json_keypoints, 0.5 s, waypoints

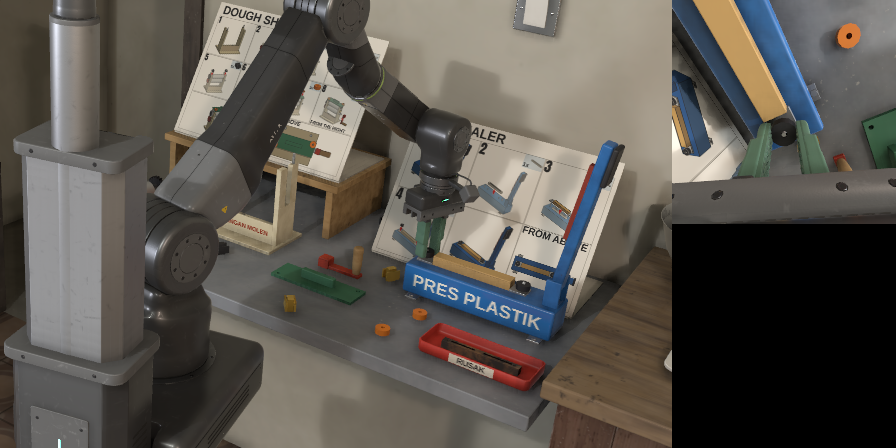R 571 -289 85, 0 0 -100, -83 56 0, 23. Base. Camera -1113 -568 866, 88 24 -40, 30 -95 10
{"arm": {"points": [570.6, -289.9, 205.2, 588.4, -301.5, 85.1, 552.7, -277.3, 85.2]}, "base": [0.0, 0.0, 0.000]}

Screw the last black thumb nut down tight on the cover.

{"arm": {"points": [570.4, -290.0, 203.5, 590.2, -310.8, 83.5, 549.8, -269.0, 83.6]}, "base": [0.2, 0.5, 0.000]}
